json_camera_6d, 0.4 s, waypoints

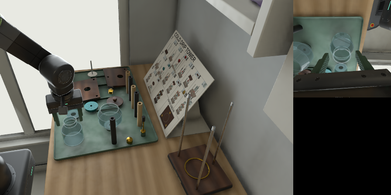R -277 80 884, -7 70 71, -94 19 -28, 68. Base. Camera 734, 3 -78 -62
{"arm": {"position": [-0.277, 0.080, 0.884], "rotation": [0.334, 0.686, -0.646, -0.940, 0.192, -0.282], "gripper": 0.068}, "base": [0.000, 0.000, 0.000]}

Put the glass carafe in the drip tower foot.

{"arm": {"position": [-0.278, 0.085, 0.888], "rotation": [0.335, 0.686, -0.646, -0.940, 0.194, -0.282], "gripper": 0.028}, "base": [0.000, 0.000, 0.000]}
